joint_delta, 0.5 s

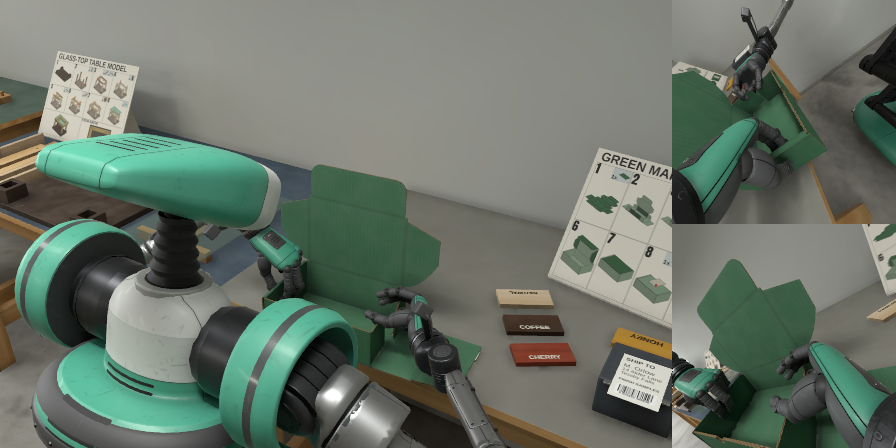R joints 23 67 -32 124 137 -8 -4, 482 -82 882, 3 97 -24, 99 0 15, 33, tips 14 23 124, 24 71 126, 6 71 125, -10 40 66, -21 39 60. L joints 49 44 -27 117 84 -91 -35, 447 126 852, 1 1 -100, -8 100 1, 4, tips 16 -40 123, 24 -59 125, 6 -60 124, -10 -43 56, -22 -42 51. Torso joints 154. Base. Camera -417 -610 1629, 72 50 -48, 56 -83 -2

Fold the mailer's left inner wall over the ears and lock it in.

R487480509490498491485507t487493498i500499500m500500499r500499500l500500500 L480500497491495517483496t501490496i499506498m500504499r500500500l500500500 T498 B500500500
